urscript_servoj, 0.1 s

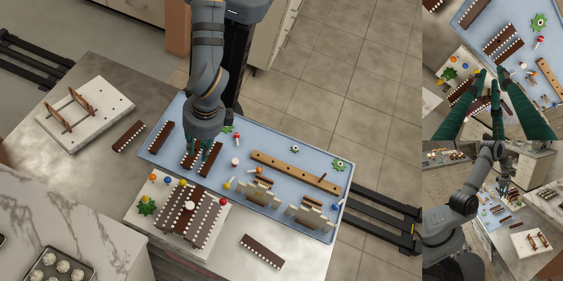R joints -2 -26 49 82 -15 57 -78, 608 205 153, 0 0 -100, -100 0 0, 30. Torso joints 855. Base. Camera 1069 366 1008, -50 -15 -85, -40 91 8
servoj([-0.0262, -0.4514, 0.8593, 1.4229, -0.2684, 1.0012, -1.3594])
rq_move(195)
set_torso([0.855])
set_base([0.000, 0.000, 0.0000])

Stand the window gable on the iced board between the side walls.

servoj([-0.0273, -0.4502, 0.8598, 1.4216, -0.2705, 1.0034, -1.3586])
set_base([0.001, 0.057, 0.0000])
